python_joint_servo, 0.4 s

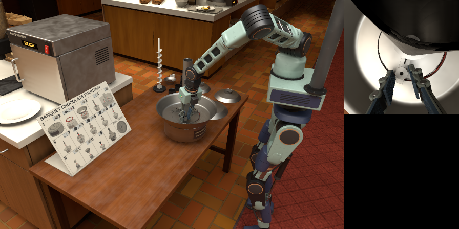R joints -65 63 -46 112 65 30 22, 466 166 140, 16 -15 -97, -68 -73 0, 31. Torso joints 449. Base. Camera 151 1313 923, 27 -80 -54, -95 -33 1
arm.servo_j([-1.137, 1.094, -0.796, 1.946, 1.142, 0.515, 0.379])
arm.gripper.move(0.031)
torso.move(0.449)
base.move(0.000, 0.000, 0.000)

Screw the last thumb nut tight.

arm.servo_j([-1.069, 1.024, -0.707, 1.992, 1.166, 0.410, 0.117])
